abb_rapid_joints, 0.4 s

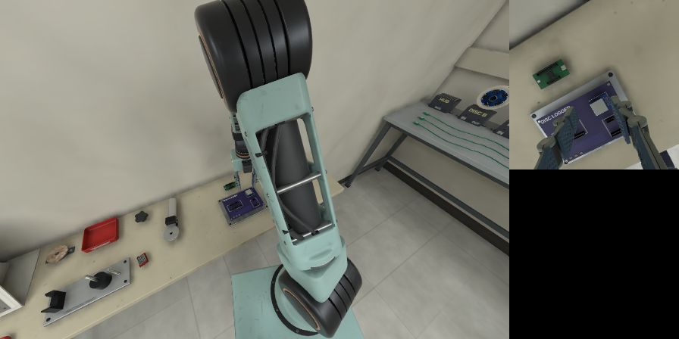R joints -32 26 -26 119 18 38 -9, 441 77 89, 1 0 -100, 7 -100 0, 52. Torso joints 399. Base. Camera -2 121 673, 66 -12 -74, -18 -98 0
MoveAbsJ [-32.4,26.2,-25.5,118.9,17.9,38.1,-9.0], vmax, fine, tool0;
g_MoveTo 51.7;
Set_torso [398.6];
Set_base [0.0,0.0,0.0];

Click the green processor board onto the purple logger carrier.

MoveAbsJ [-42.6,32.5,-34.5,110.2,26.0,44.7,27.7], vmax, fine, tool0;
Set_base [-0.1,0.1,0.0];
